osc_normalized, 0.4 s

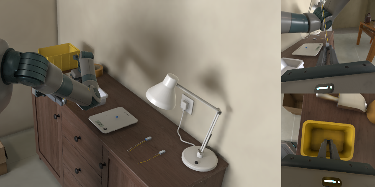R 758 -218 21, 24 24 -94, 71 -71 0, 12. L 453 -222 114, -49 -85 -21, -87 50 0, 12. Camera -1080 -758 1114, 86 8 -50, 14 -99 8

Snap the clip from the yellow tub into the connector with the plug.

[-0.059, -0.039, 0.414, 0.030, -0.015, 0.042, 1.00, 0.000, 0.000, 0.000, 0.000, 0.000, 0.000, 1.00]
